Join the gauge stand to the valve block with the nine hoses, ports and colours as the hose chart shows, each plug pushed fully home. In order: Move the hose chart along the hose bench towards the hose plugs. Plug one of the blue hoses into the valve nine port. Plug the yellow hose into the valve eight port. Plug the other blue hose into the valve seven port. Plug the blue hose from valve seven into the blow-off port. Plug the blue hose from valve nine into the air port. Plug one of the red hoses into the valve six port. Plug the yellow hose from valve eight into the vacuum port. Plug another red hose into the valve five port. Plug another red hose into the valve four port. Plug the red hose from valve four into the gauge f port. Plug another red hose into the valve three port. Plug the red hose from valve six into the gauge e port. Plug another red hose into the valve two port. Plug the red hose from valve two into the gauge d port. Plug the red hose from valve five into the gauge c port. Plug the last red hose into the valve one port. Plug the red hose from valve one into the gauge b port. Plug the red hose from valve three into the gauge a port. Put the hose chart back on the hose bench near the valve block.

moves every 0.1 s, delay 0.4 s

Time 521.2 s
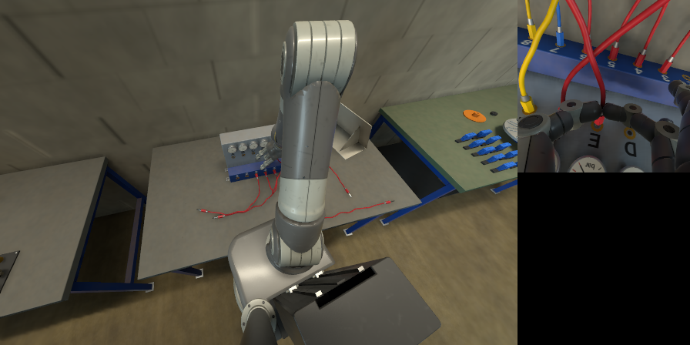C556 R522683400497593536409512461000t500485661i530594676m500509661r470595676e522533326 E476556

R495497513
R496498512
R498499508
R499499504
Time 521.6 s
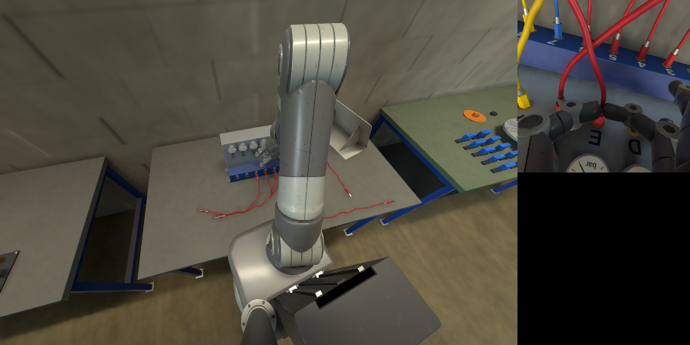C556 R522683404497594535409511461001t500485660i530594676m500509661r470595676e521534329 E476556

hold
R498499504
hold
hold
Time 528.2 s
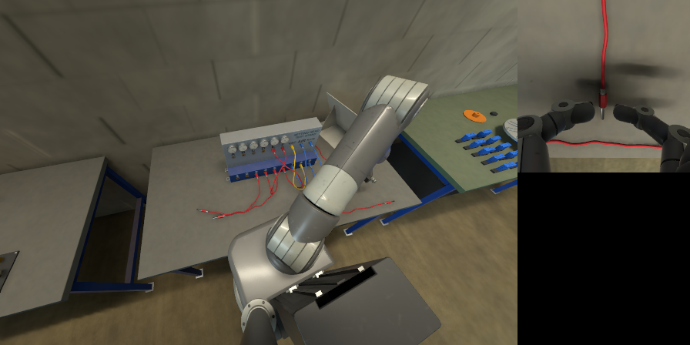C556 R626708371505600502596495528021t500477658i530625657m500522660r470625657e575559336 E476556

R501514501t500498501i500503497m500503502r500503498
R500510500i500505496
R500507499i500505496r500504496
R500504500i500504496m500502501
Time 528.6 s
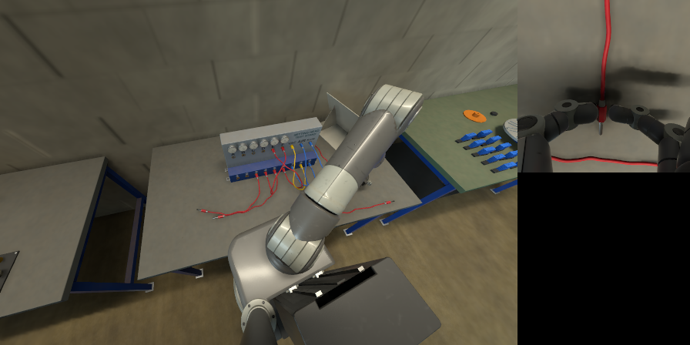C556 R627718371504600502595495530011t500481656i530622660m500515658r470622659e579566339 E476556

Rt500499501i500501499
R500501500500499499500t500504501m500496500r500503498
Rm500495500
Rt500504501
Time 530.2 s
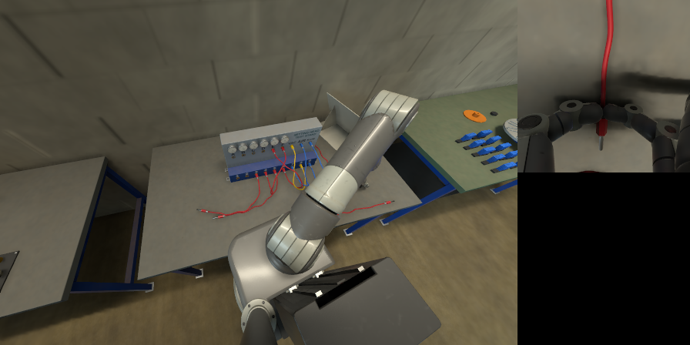C556 R627723372505600502595494531000t500487656i530616665m500509659r470619662e580570341 E476556

R500486500t500513493i500494504m500478486r500492505
R500487501t500511494i500495503m500481488r500492505
R500490500t500509495i500501499m500484490r500494503
R500492500t500507496i500503498m500487493r500498501
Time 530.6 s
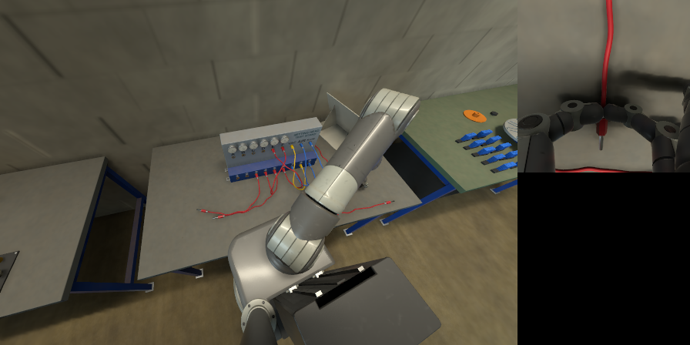C556 R627720371505600502595494531000t500487656i530609669m500509659r470610668e579568340 E476556

Rt500505497i500502498m500491495r500501499
Rt500504498i500502498m500495497r500506497
R500500500i500503498m500494497r500509495
Rt500505497m500493496r500508495
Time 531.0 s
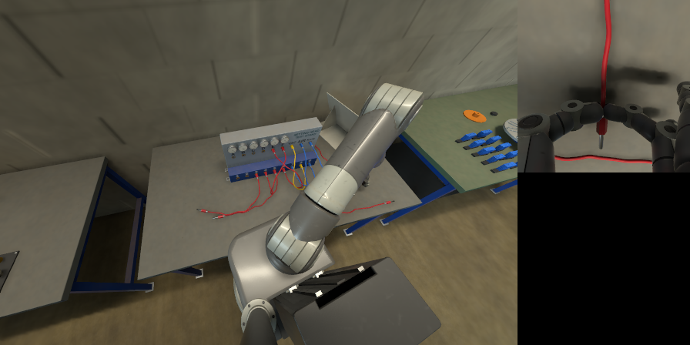C556 R627715371506600502595494531000t500487657i530604672m500509660r470601674e577564338 E476556

Rm500492496
R500498500t500506497m500491495
R499490502498501500500r500499500
R498480503496502499500t500507496i500499500m500490494r500498501
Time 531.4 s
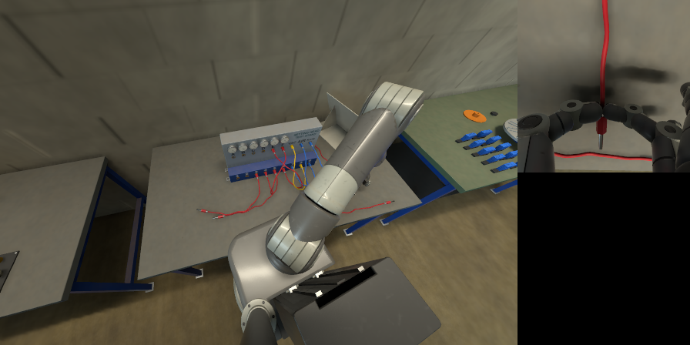C556 R627714371505600502595494531000t500486658i530608670m500509660r470605672e577564338 E476556

R498469505494502498500m500489494
R499459505493501498500t500508495i500499501m500488493r500499501
R502448506492500498500i500499501
R505439506492498498500t500509495i500499500m500487492r500501500
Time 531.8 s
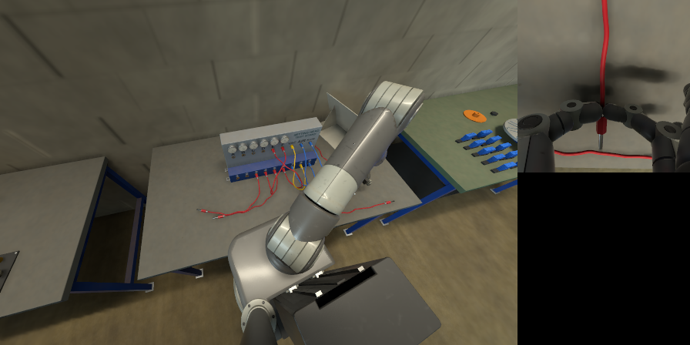C556 R627712372505600501595495530000t500486658i530610669m500509660r470609668e575563339 E476556

R507436504493496499500i500501499m500486492
R510437502494494499500i500502499m500485491r500502499
R511437501495492499500t500510494i500502499
R510437501496490500500m500484490e493481480
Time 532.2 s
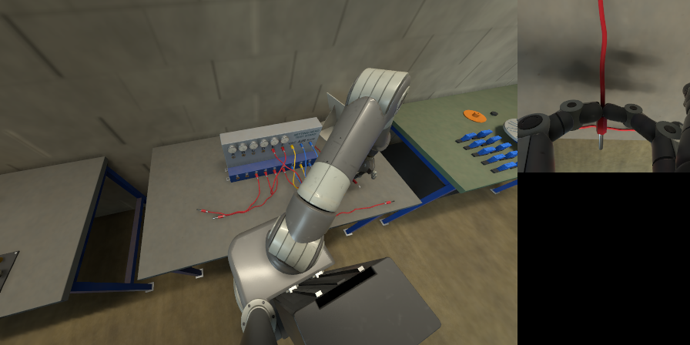C556 R627695374508599492595494529000t500486658i530609669m500509660r470607670e564555340 E476556

R510436499497488500500t500511493m500483489
R511437497498486500500i500499500
R509437497499484501500t500512493m500482489
R506438496500482501500m500481488r500499500
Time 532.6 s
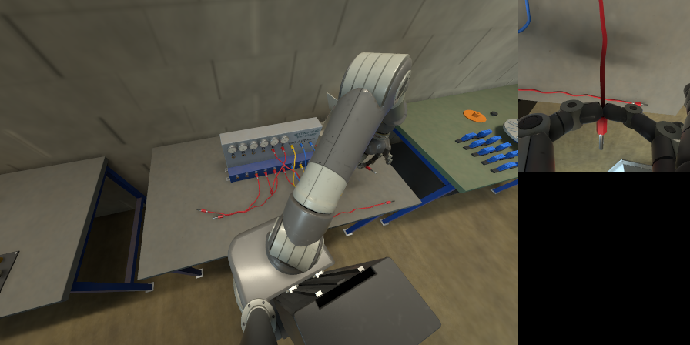C556 R630667375512598485592495538000t500486658i530610668m500509661r470609669e556546335 E476556

R503438493500480502500t500513492i500499501m500480487r500499501
R499440491500478502500r500498501
R494444490501476503500t500514491i500498501m500479486
R487447489501474503500i500498501m500478485r500498501
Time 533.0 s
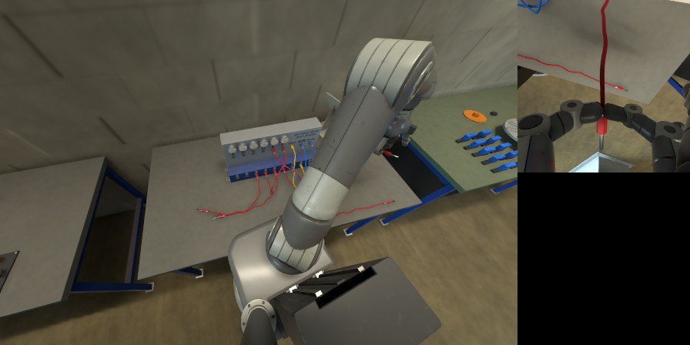C556 R635639374515598486582496557000t500486658i530609669m500509660r470609669e553537324 E476556

R480452486500473503500i500498501m500477485r500499501
R473458485500472504500t500515490m500477484r500498501
R467464486500471505500i500498501m500476483
R462469486500472505500t500516490i500498501m500475483r500498501
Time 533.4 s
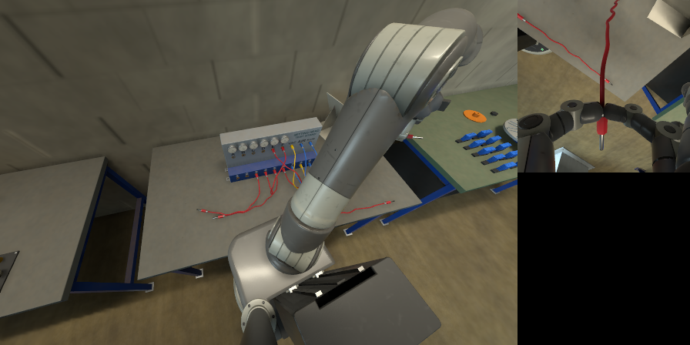C556 R634613371516598493559496581000t500487658i530608670m500509661r470607670e549530312 E476556

R456474486499473505500
R452478487498473505500t500517489i500498501m500474482r500498501
R448483489498474506500m500473480
R445486490498475506500t500518488i500498501r500498501
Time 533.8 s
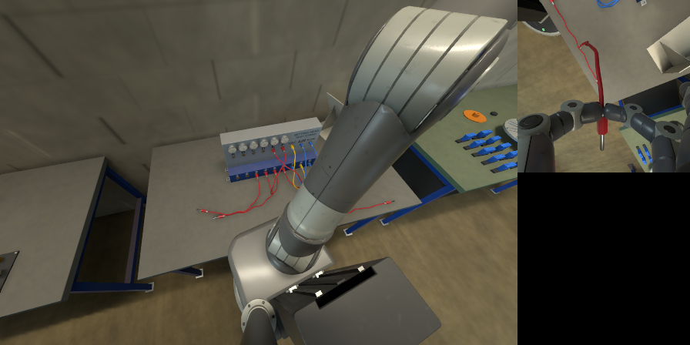C556 R623594365513599500519497598000t500487658i530606671m500509661r470605671e541523298 E476556

R442489492497477505500t500518487i500498501m500472479r500498501
R439492494497479504500
R437494497497481504500t500519487i500498501m500471478r500498501
R437496499497483504500
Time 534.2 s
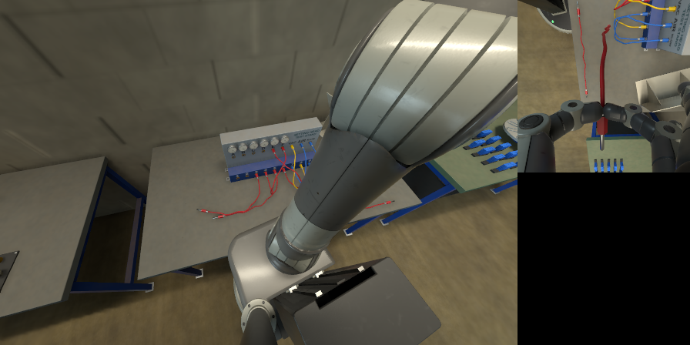C556 R602584359506600503478498598000t500487659i530604672m500509661r470603672e531520285 E476556

R437498501496485504500t500520486i500498502m500470476r500498501
R436499504496487504500
R436500507497489503500t500521485i500497502m500468475r500497501
R436501509498491503500e495500499
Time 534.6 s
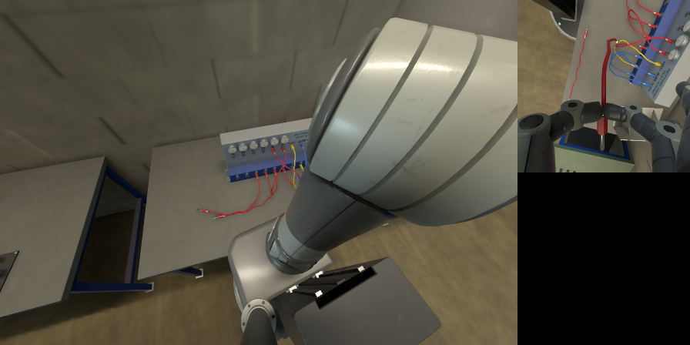C556 R575579356500600501447499585000t500487659i530602672m500509661r470602673e523520272 E476556

R436502511498494503500m500467474r500498501
R437503514498495503500t500522484i500498501m500467473r500499501
R437503516498496502500
R438504517498498502500t500523483i500497501m500466471r500498501
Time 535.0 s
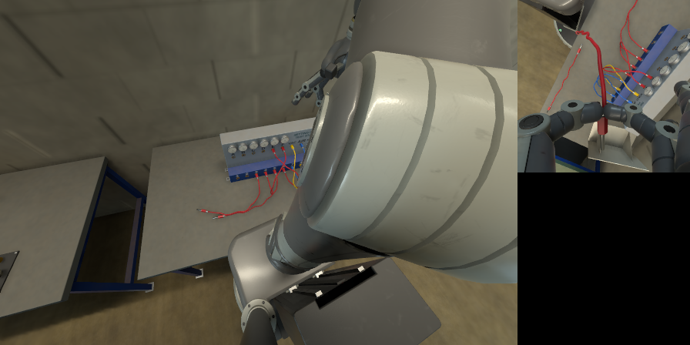C556 R548579357497600496431500572000t500487659i530600674m500509661r470600674e520520266 E476556

R438505518
R439506519499501502500m500465471r500497501
R440507520499501502500
R440509521499502502500
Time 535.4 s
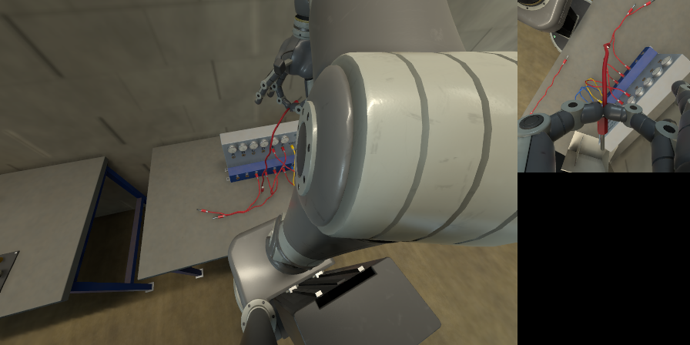C556 R520580363495600493425501566000t500487659i530598675m500509661r470598675e520520270 E476556

R440511522500503502500
R440512522500503502500
R441515522500504502500
R443519523500504502500
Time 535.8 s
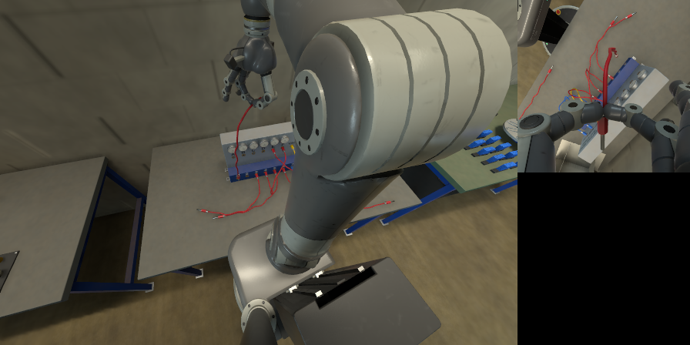C556 R493582371494599490425502566000t500487659i530595676m500509661r470595676e521520282 E476556

R445524522500505501500
R447530519500505501500
R454540514501503501500
R466550509
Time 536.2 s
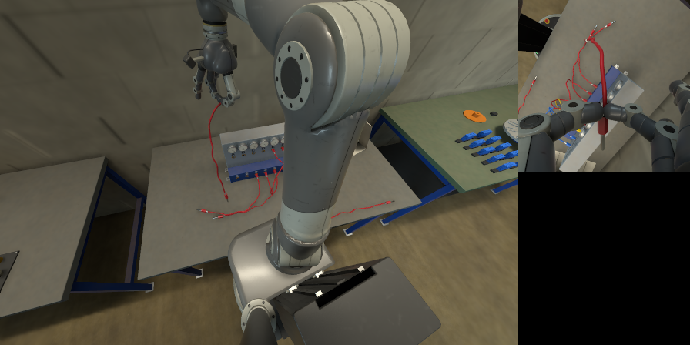C556 R466587381492599489428502570000t500487659i530595676m500509661r470595676e518523301 E476556

R485556498501499500500e497507513
R502559489501497500500
R517557482501495501500
R525555478501493500500
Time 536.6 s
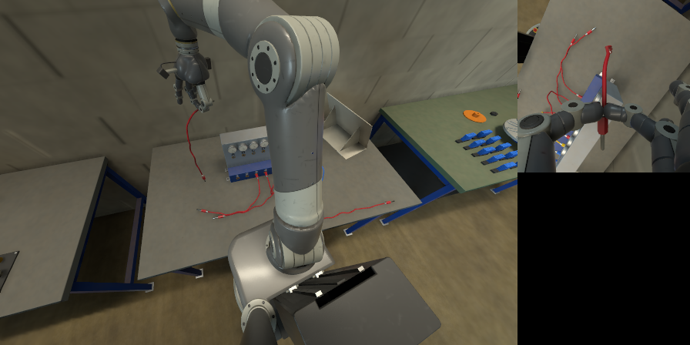C556 R444601388492599488433503574000t500487659i530595676m500509661r470595676e511530319 E476556

R530552477502491500500
R532550477501490500500
R534548477501489499500
R534548478501489499500
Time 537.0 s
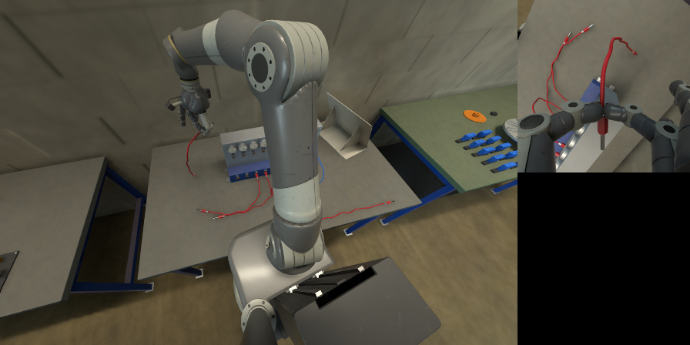C556 R442626384494599488429504570000t500487659i530595676m500509661r470595676e511531322 E476556

R535548479501488499500
R535548480501487499500
R534549481501486499500
R534550483501485499500
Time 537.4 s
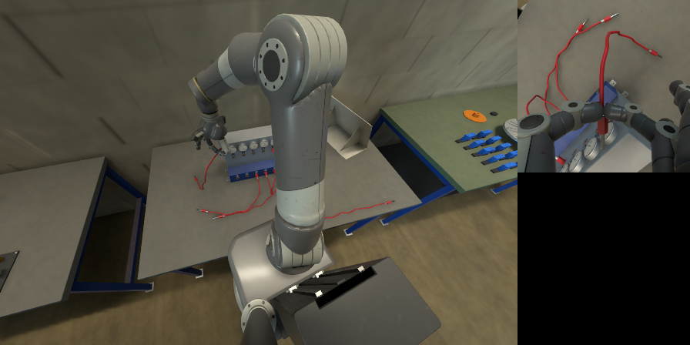C556 R456649374496599489419503559000t500487659i530595676m500509661r470595676e515529318 E476556

R532551486501483499500
R530551490502481499500e502518530
R526552496502479499500e498523534
R521552501502478499500
